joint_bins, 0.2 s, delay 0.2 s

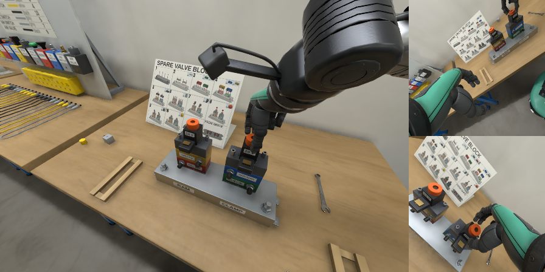R joints 123 57 -82 137 80 -103 92, 408 -149 222, -1 -2 -100, 96 -27 0, 45, tips 15 17 125, 23 76 126, 6 77 126, -10 40 66, -22 39 59. L joints 99 124 -40 134 134 -84 -8, 269 329 303, -1 0 -100, -86 50 1, 55, tips 15 -12 124, 24 -81 125, 6 -82 126, -9 -40 66, -22 -39 59. Torso joints 176. Base. Camera 184 -10 428, 75 -10 -65, -11 -99 2

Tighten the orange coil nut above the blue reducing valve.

118 149 137 130 135 161 69 119 128 128 128 128 128 128 128 128 128 128 128 128 128 128 128 128 128 128 128 128 128 128 145 128 128 128 128 128 128 128 128 128 128 128 128 128 128 128 128 128 128 128
